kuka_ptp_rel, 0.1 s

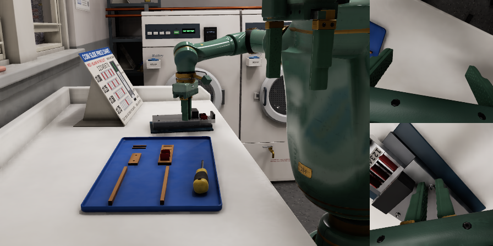R joints 97 101 -95 123 -125 100 -151, 329 -473 49, 0 0 -100, 61 79 0, 14. L joints -2 126 38 120 164 -107 80, 370 293 286, 0 0 -100, 0 100 0, 110. Torso joints 268. Base. Camera 646 770 355, -23 -94 -25, -97 25 -2

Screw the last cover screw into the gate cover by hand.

R: PTP_REL {A1 0.01, A2 -0.25, A3 0.13, A4 -0.37, A5 0.07, A6 0.14, A7 -0.41}
R: GRIP(10.8)
